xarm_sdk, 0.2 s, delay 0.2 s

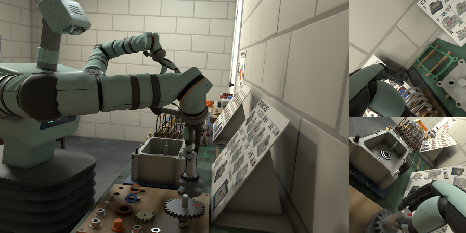R 584 -128 1006, 0 0 -100, 2 100 0, 12, tips 13 28 104, 21 50 105, 4 55 105. L 354 423 1132, 0 0 -100, -99 -16 0, 81, tips 13 10 103, 18 -89 104, 3 -90 105. Camera 741 -872 1241, -26 95 -18, 96 28 6
right.set_servo_cartesian([584.5, -128.3, 1006.2, -180.0, 0.0, 178.9])
right.set_gripper_position(130)
right.move_thumb(12.9, 27.6, 103.8)
right.move_index(21.1, 50.0, 105.0)
right.move_middle(4.5, 54.9, 105.4)
left.set_servo_cartesian([353.5, 423.0, 1131.9, 180.0, -0.1, -81.0])
left.set_gripper_position(850)
left.move_thumb(12.7, 10.3, 103.3)
left.move_index(17.8, -89.0, 104.3)
left.move_middle(3.4, -89.5, 105.2)

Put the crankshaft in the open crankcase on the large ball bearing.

right.set_servo_cartesian([583.7, -127.1, 1044.5, -180.0, 0.1, 178.9])
right.set_gripper_position(0)
right.move_thumb(16.0, 51.3, 93.1)
right.move_index(18.2, 38.3, 100.3)
right.move_middle(4.5, 42.5, 100.0)
left.set_servo_cartesian([352.6, 423.1, 1132.1, 180.0, -0.1, -81.0])
